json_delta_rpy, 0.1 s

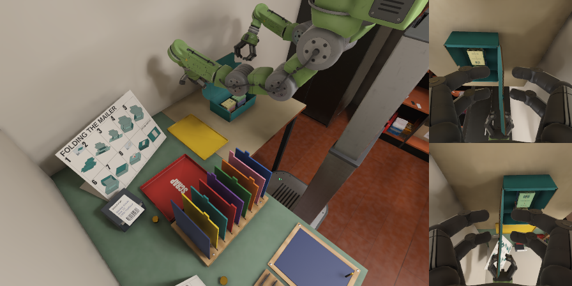R 625 -167 989, 0 50 -87, -100 -1 0, 28, tips 19 -22 130, 18 22 131, -18 22 130, -18 -22 131. L 622 161 989, 1 -49 -87, 100 0 0, 29, tips 19 22 131, 18 -22 131, -18 -22 131, -18 22 131. Base. Camera -127 839 1680, 46 -47 -76, -72 -70 0

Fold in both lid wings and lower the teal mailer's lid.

{"right": {"position": {"x": 0.7, "y": 1.5, "z": -2.4}, "grip": 0.23}, "left": {"position": {"x": 0.8, "y": -1.1, "z": -2.5}, "grip": 0.22}}
